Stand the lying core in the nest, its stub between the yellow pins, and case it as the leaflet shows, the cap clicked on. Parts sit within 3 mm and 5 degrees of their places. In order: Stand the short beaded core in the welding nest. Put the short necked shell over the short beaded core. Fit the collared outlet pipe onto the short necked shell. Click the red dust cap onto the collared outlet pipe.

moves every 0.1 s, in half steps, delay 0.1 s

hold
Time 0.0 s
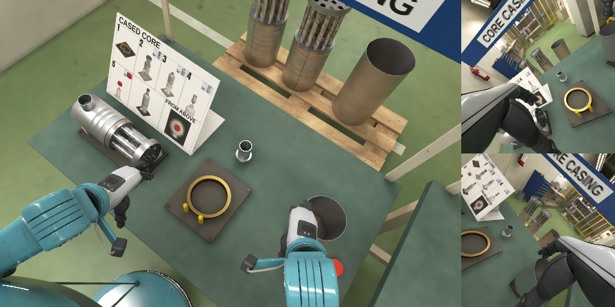C564 R540661280500600500538500593096t515488623i521606624m504606625e533630186 L458660298500600500463500407096t515512623i521394624m504394625e388648259

Le495498513
Le490496531
Le487494542
hold
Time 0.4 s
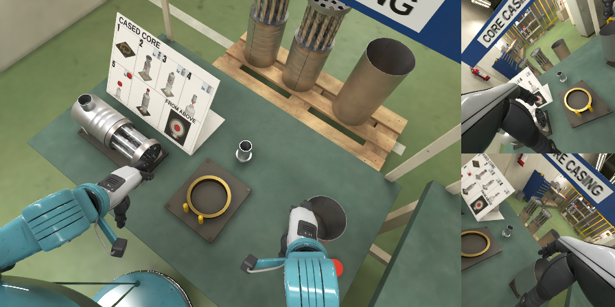C564 R540661280500600500538500593096t515488623i521606624m504606625e533629186 L458660298500600500463500407096t515512623i521394624m504394625e386647264

hold
hold
B500499498
B502492487
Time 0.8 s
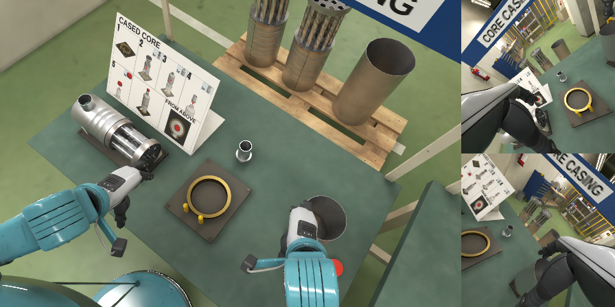C564 R540661280500600500538500593096t515488623i521606624m504606625e533629186 L458660298500600500463500407096t515512623i521394624m504394625e386647265

B505481470
B507471453
B508464442
B508462439
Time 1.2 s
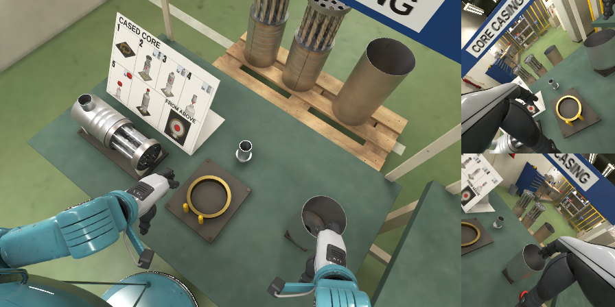C564 R555661266500600500547500588096t515488623i521606624m504606625e537629176 L476660293500600500453500412096t515512623i521394624m504394625e397647267

B507465444
B506473456
B504483472
hold
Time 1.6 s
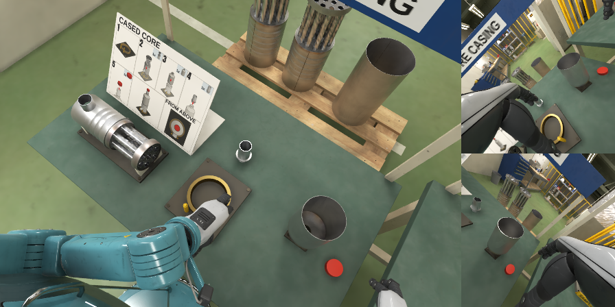C564 R576661242500600501560500580096t515488623i521606624m504606625e544629155 L501660281500600500440500420096t515512623i521394624m504394625e421647268

hold
hold
hold
hold
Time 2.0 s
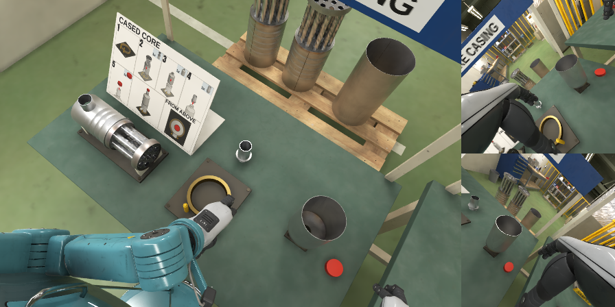C564 R576661241500600500561500580096t515488623i521606624m504606625e544629153 L501660281500600500440500420096t515512623i521394624m504394625e423647268

hold
hold
hold
Rt500498500i500503499m500501500
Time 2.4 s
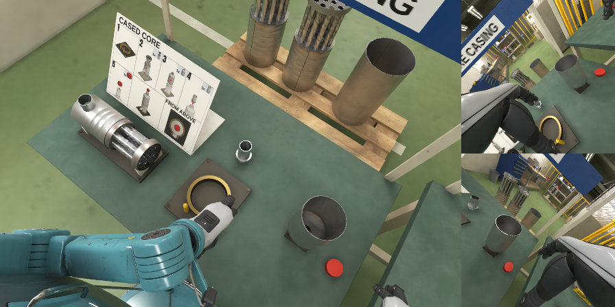C564 R576661241500600500561500580096t515488623i521606624m504606625e544629153 L502660281500600500439500420096t515512623i521394624m504394625e423647268

Rt500492496i500510495m500506497
Rt500484491i500518489m500514491
Rt503480487i500519487m500516489
Rt500483487i500517486m500517487
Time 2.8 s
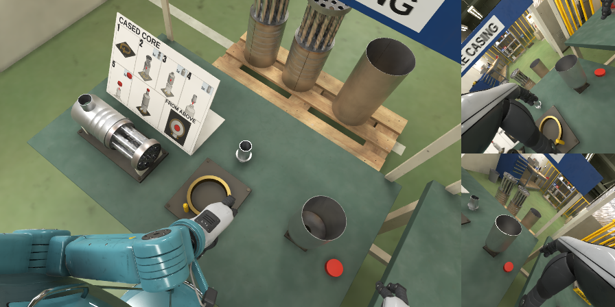C564 R576661241500600500561500580096t515473615i521620617m504618618e544629153 L502660281500600500439500420096t515512623i521394624m504394625e423647268

Rt501490491m500512490
Rt498496496
Rt498499498
Rt499500499
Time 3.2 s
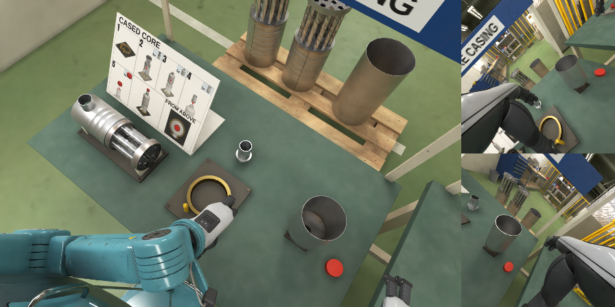C564 R576661241500600500561500580096t515464607i521629607m504630608e544629153 L502660281500600500439500420096t515512623i521394624m504394625e423647268

R496500504500500498500 L496502504
R493498511500498496500 L491502511502500502500
R482498522499496494500 L481506524502500504500
R474496535499496490500 L468508540505500506500
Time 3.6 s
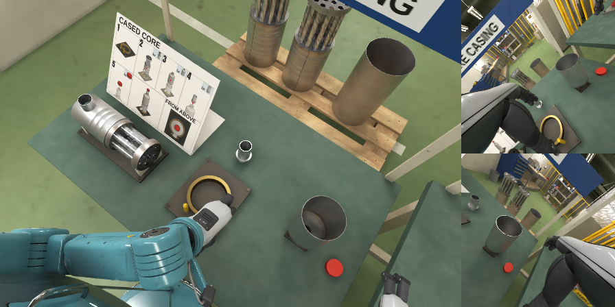C564 R575661243502600500560499580096t515464606i521630607m504630608e544630154 L500660282499600501439500420096t515512623i521394624m504394625e422647268

R462496551498494484500 L454514558507500507500
R451492566498490480500 L444516573507500509500
R444492575497488476500 L437518582507500511500
R441492581497488474500 L433518584510500513500e439490545
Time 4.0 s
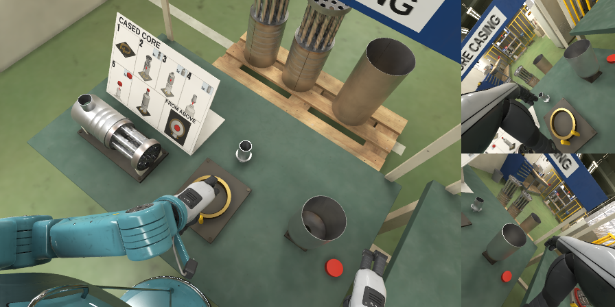C564 R567659254514599499555493583096t515464606i521630607m504630608e543635163 L490663295494600505439500420096t515512623i521394624m504394625e414647274

R437492584497488474500 L431518584510500513500e437486546
R435492584497488474500 L431518586510500513500e436484542
R439492580497488474500 L431520584510500513500e438482537
R444492575497490476500 L433520584512500513500
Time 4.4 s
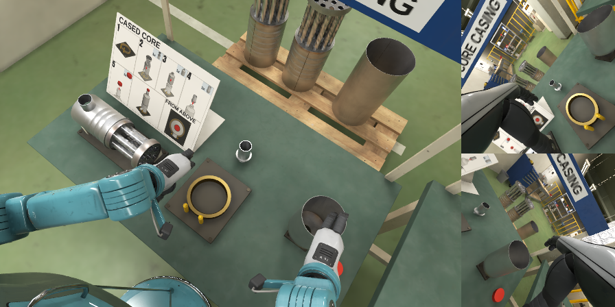C564 R553657273535594499544485588096t515464606i521630607m504630608e537641185 L474667315483598513439500421096t515512623i521394624m504394625e398644284

R453494564500492480500 L433518584509500511500
R462496551500492484500 L431518586509500511500
R472498533499494488500 L431520586509500511500
R482498520499496492500 L433520584512500513500
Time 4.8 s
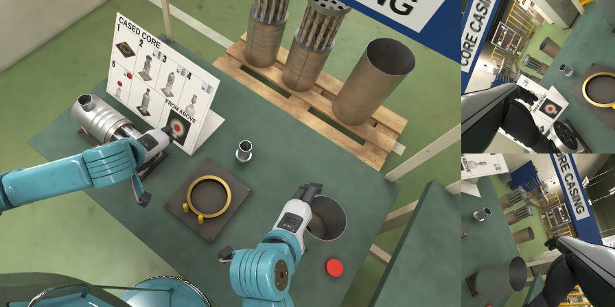C564 R545656284545589500538481590096t515464606i521630607m504630608e533642194 L461671331476595519439500421096t515512623i521394624m504394625e389640289

R493500511 L435518582510500513500
R498500504 L437518580509500511500e459468525
L444516571509500509500
L454512558507500507500
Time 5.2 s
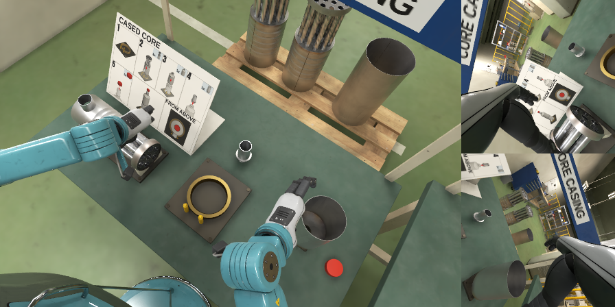C564 R544656286547588500537480591096t515464606i521630607m504630608e532642197 L447674349468591525439500421096t515512623i521394624m504394625e379634294

L466508540505500506500
L481506524504500504500
L491504513
L496502504
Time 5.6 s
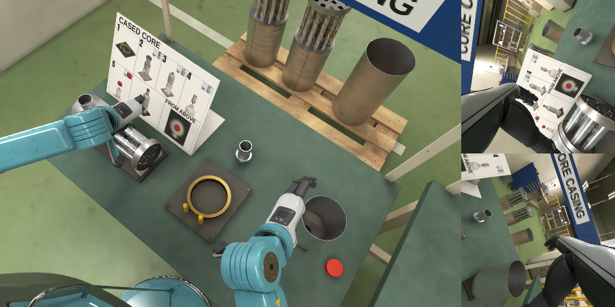C564 R544656286547588500537480591096t515464606i521630607m504630608e532642197 L441676356465589528439501421096t515512623i521394624m504394625e375630296

hold
hold
hold
R500506500e492508499 L500506500e504510496
R500520500e476528499 L500520500e507530489
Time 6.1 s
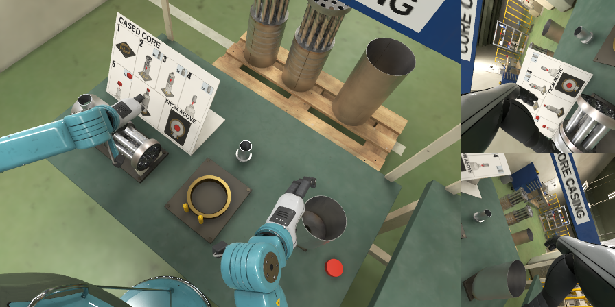C564 R544656286547588500537480591096t515464606i521630607m504630608e532642197 L441676357465589528439501421096t515512623i521394624m504394625e375630296

R500538500e466550498 L500536498e510550485
R500550500e464560498 L500550500e510562483
R500554500e466560498 L500554500e512564483
R500550500500500500500e470556499 L500552500e511558487
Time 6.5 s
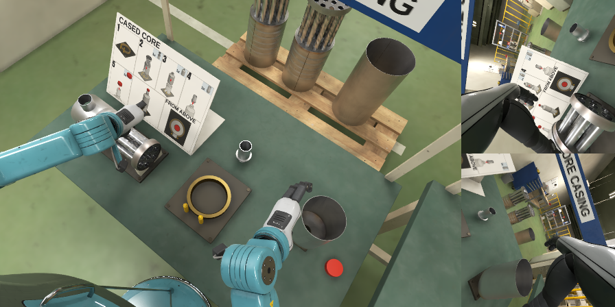C564 R544666285547588500537481591096t515464606i521630607m504630608e524654196 L440686357465589528439501421096t515512623i521394624m504394625e377643292

R500546500e474552501 L500546500e509554491
R500542500e476550503 L500542500e507552491
R500542502e474550503 L500542500e509554489
R500540500e472550503 L500538500e509554489
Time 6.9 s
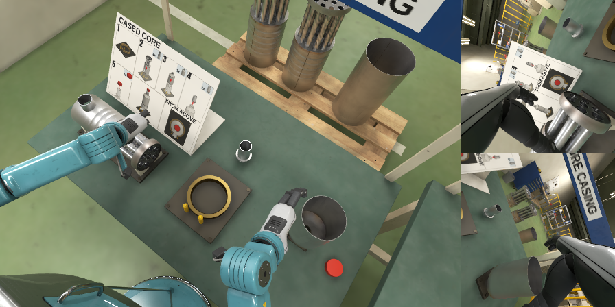C564 R544675286547588500537481591096t515464606i521630607m504630608e519665197 L440696357465589528439501421096t515512623i521394624m504394625e378654290

R498530500e471550507 L500528500e509554491
Re473532509 L500512500e509538491
Le507516493
hold
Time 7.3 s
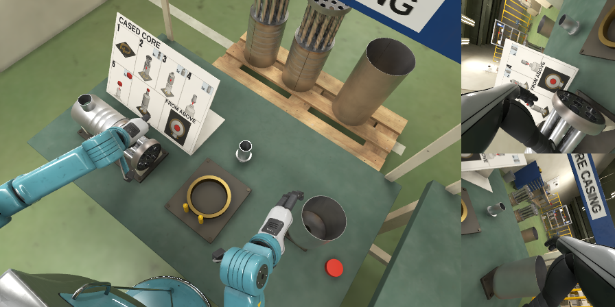C564 R544679286547588500537480591096t515464606i521630607m504630608e514672198 L441699357465589528439501421096t515512623i521394624m504394625e380662288

R500502498
hold
hold
L498506502
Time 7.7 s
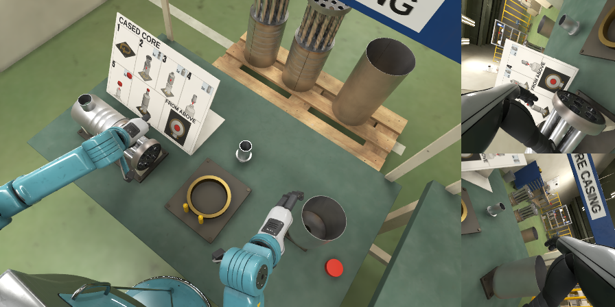C564 R544679286547588500537480591096t515464606i521630607m504630608e514672198 L441699357465589528439501421096t515512623i521394624m504394625e380661287

L494512503
L491522507
L485532512
L482544514
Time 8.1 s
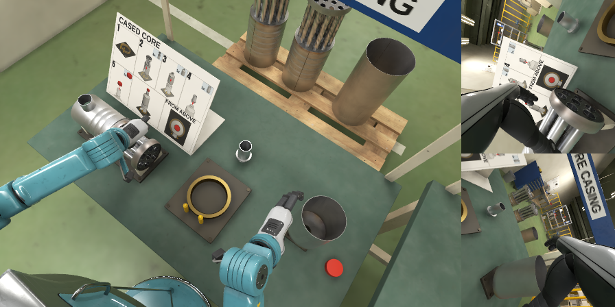C564 R544679286547588500537480591096t515464606i521630607m504630608e514672198 L439704358465589528439501421096t515512623i521394624m504394625e379661287

L480550514
L480550514498500500500
L482546514
L485538512
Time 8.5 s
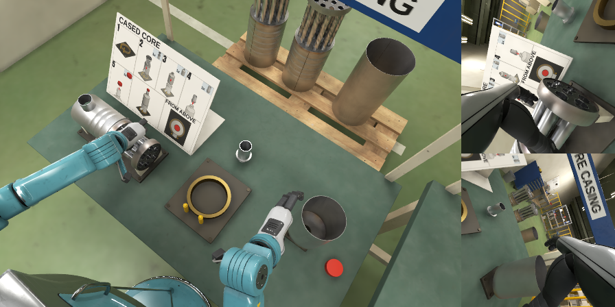C564 R544679286547588500537480591096t515464606i521630607m504630608e514672198 L435714361464589527439500421096t515512623i521394624m504394625e379662286

L487530510
L491522507
L493516505
L496510502
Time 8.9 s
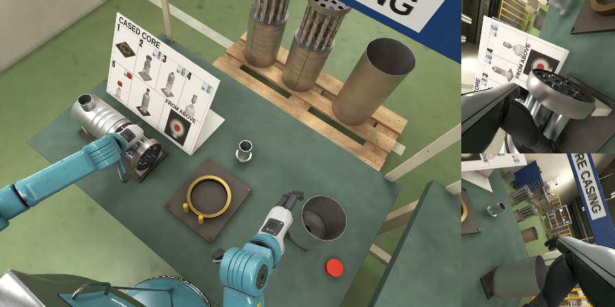C564 R544679286547588500537480591096t515464606i521630607m504630608e514672198 L432719363464589527439500421096t515512623i521394624m504394625e379662286

L498506500
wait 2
Lt500498501i500502501m500503500
Lt500496501i500505501m500505500
Lt500496501m500505500
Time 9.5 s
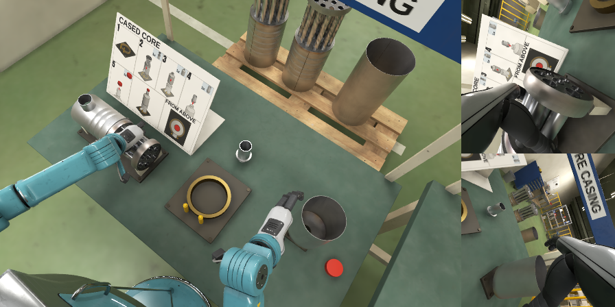C564 R544679286547588500537480591096t515464606i521630607m504630608e514672198 L432719363464589527439500421096t515511623i521395625m504395625e379662286

Lt500494501i500501500m500505500
Lt500494500m500505500
Lt500495500m500505500
Lt500496500m500505500
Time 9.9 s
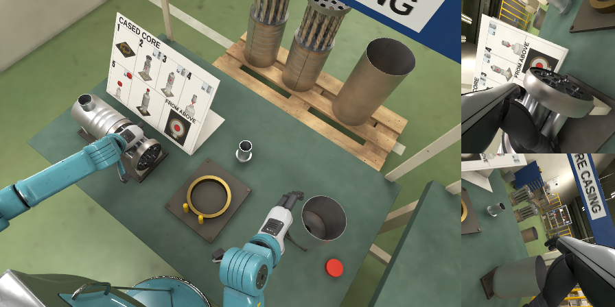C564 R544679286547588500537480591096t515464606i521630607m504630608e514672198 L432719363464589527439500421089t516504625i521398625m504402625e379662286

Lt500495500m500501500
Lt500498500i500503501
Lt500487501i500510502m500505500
Lt500475500i499518503m500510500
Lt501466499i499522503m500513500
Lt501467498
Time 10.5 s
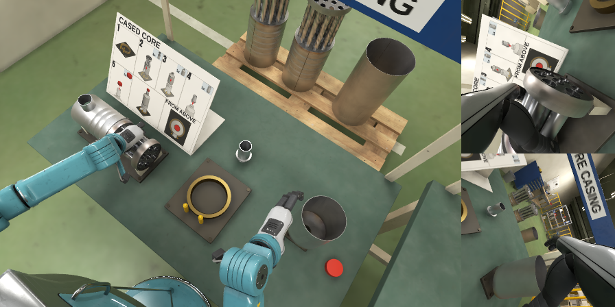C564 R544679286547588500537480591096t515464606i521630607m504630608e514672198 L432719363465589527439500421081t515500625i521403626m504404625e379662285

Lt501465497i500520501m500514499
Li500519501m500513499
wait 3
R500502500500498496500 L498496502
R500504502497498494500e516498496 L498492502498500496500
R502510504497496488500e532496496 L494482505495500493500
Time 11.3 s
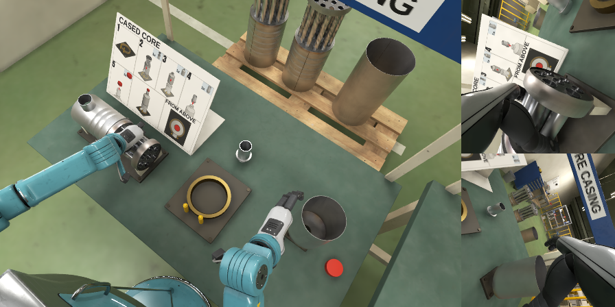C564 R544679286548588500536480591096t515464606i521630607m504630608e514672198 L432719363464589527439500421080t516499624i521405626m504404625e379662286

R502514504494494483500e541494493 L491468507492500487500
R502520504493492475500e543492493 L487454512488500481500
R503526506490492469500e542490495 L485440514483498478500
R503530508490490467500e530492497 L480432518481498474500
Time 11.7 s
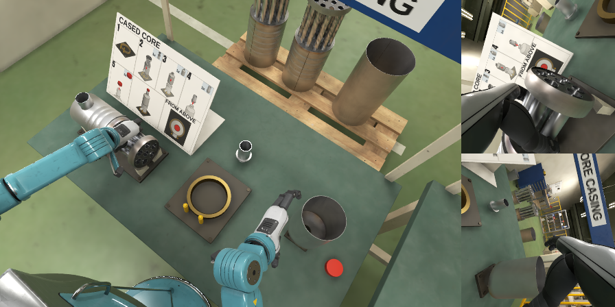C564 R545683287561579499529480594096t515464606i521630607m504630608e524670197 L430714364474595520439500421080t516499625i522405626m505404625e372657289

R505530507490490465500 L476430521478500470500
R505530506490488465500 L472428523476500469500
R505530506488488465500 L471426526476500469500
R505530506488490465500 L467424528476500469500
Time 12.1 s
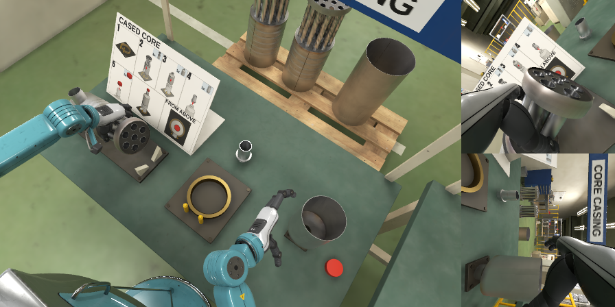C564 R547688288579561498517481597096t515464606i521630607m504630608e526669196 L426701368494600504439499421080t515499625i521405626m504404625e363646295

R505530506490490465500 L467422528476498469500
R505530506490488465500 L472420523480496468500
R507532505488488465500 L484424516482492470500
R509532505488490465500 L502432502487486473500
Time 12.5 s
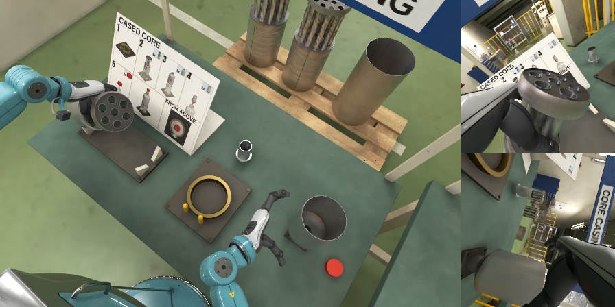C564 R548694290592539501505486599096t515464606i521630607m504630608e527669197 L420686373517598488441501419080t515499624i520405626m504404625e358638299

R507532505490490465500 L519438488491480477500
R507530505490488467500e508494515 L539444471498474480500
R507528505490490469500e512492521 L552446462502468484500
R508524503491492473500e508494519 L561450457502464486500
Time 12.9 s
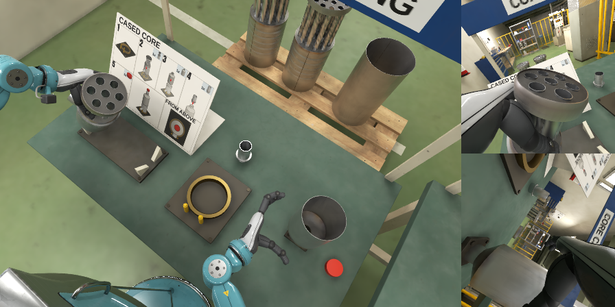C564 R550699292599515506495494600096t515464606i521630607m504630608e528668201 L426675369535593487455505411080t515499624i520405626m505404625e357640294

R504520504494492479500e502496514 L563454454502464486500
R502512502496494486500 L565458454504464483500
R502506500497498492500 L565466452504464483500i501516501m499514499
R502504498498500496500 L565474452502464486500
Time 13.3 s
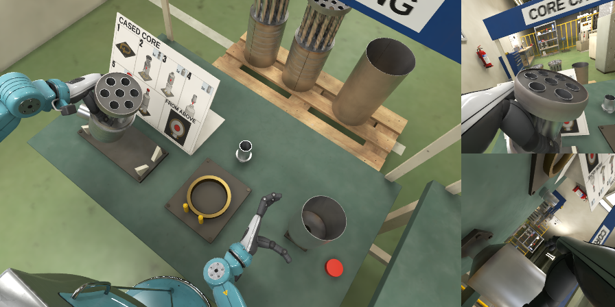C564 R551702293599501510490499599096t515464606i521630607m504630608e528667203 L438668362546589498477509403080t515500624i520405626m505404625e360647289

L565480452502466486500
L565484454504466485500
L565488452504464485500
L567492452502464486500
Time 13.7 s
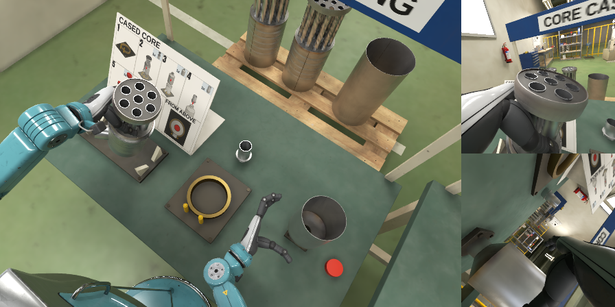C564 R551703292599500510490500599096t515464606i521630607m504630608e528667203 L454664352556582515508512401080t514499624i520405626m504404625e378663280

L567494452502464486500
L567498452504464485500
L565500452504464485500e582524458
L565504452502466486500e564512481
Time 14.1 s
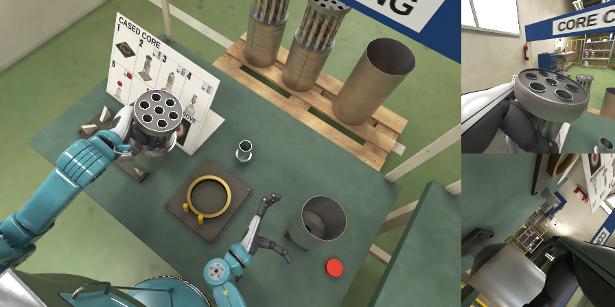C564 R551703292599500510490500599096t515464606i521630607m504630608e528667203 L468664342559574531535511407080t513499624i520405626m504404625e398672269

L565506454502464486500t505465498i501515502e562506493
L567510454502464486500e566504498
L567508452502464486500e570500500
L565508454502466486500e579498485
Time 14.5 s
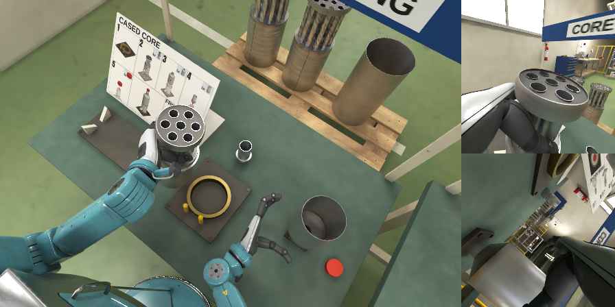C564 R551703292599500510490500599096t515464606i521630607m504630608e528667203 L482667334557567548559508419080t514500624i520405626m504404625e412673268

L561508457502468486500e580494481
L554506462501472488500e568490494
L543502469501476490500e555488508
L528500479501484494500e537490510
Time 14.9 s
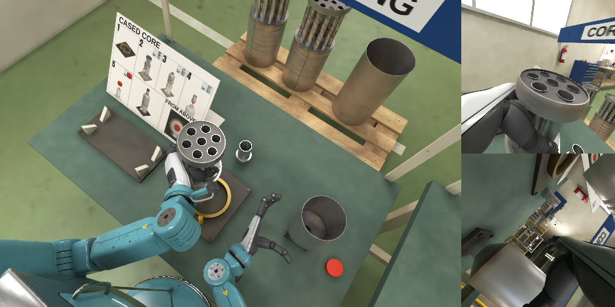C564 R551703292599500510490500599096t515464606i521630607m504630608e528667203 L495669326551561561576502435080t513500624i520405626m503404625e426671267

L517500486500492496500e521494510
hold
Lt507465498
L498494498500500500500
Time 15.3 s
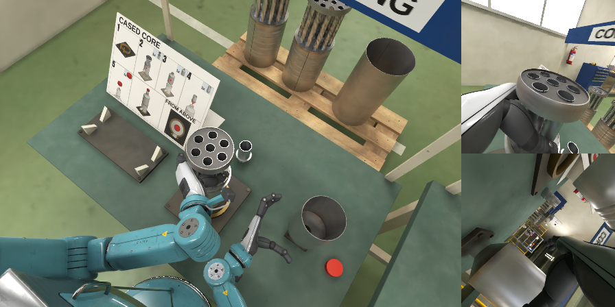C564 R551703292599500510490500599096t515464606i521630607m504630608e528667203 L498670324549559564579500439080t513499624i520405626m503404625e429670268

hold
hold
hold
R504502500 L500498498e499498506
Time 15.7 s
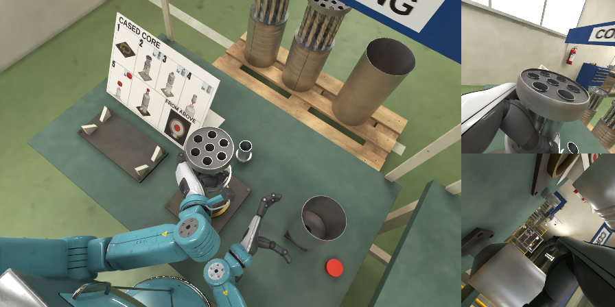C564 R551703292599500510490500599096t515464606i521630607m504630608e528667203 L498669324549559564580500439080t514499625i520405626m503404625e429670268

R510506501 L500502496e497498512
R520510502 L498508496e494500515
R529516503 L498514496502500498500e489502513
R538522502 L498522498e489502505
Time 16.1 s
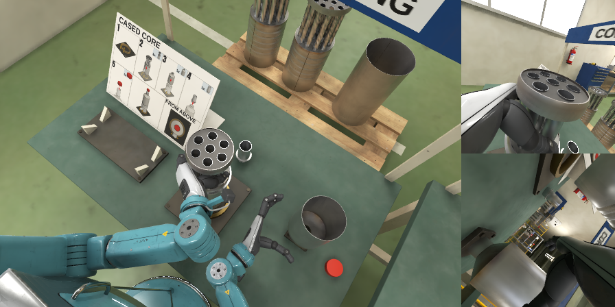C564 R553704293599500510490500599096t515464606i521630607m504630608e528667204 L498671324549559564579500439080t514499625i520405626m503404625e428670270

R543524503 L500526496502500498500e490502499
R545520503 L500524496
R541516503 L498522496500500498500
R534510502 L498520496
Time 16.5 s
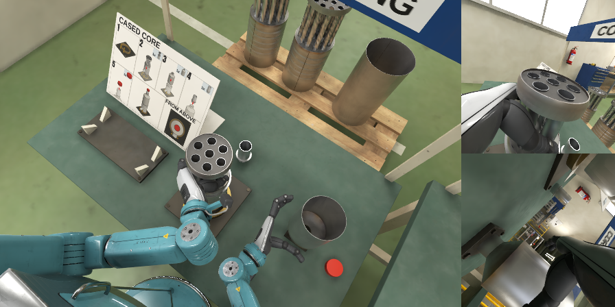C564 R563709294599500510490500599096t515464606i521630607m504630608e530665207 L498677323550557565579499439080t514499625i520405626m503404625e425671270

R529506503 L498518496
R522502501 L498516498
R516500500 L498516498
R510500499 L498514498500500500500
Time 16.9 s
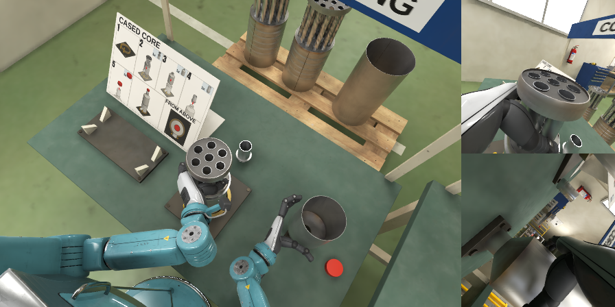C564 R568710294599500510490500599096t515464606i521630607m504630608e532664208 L498682323551557565580499439080t514499625i520405626m503404625e424671269

R506500499 L500512498
L500510498
L500508498t507465498m500514500
hold
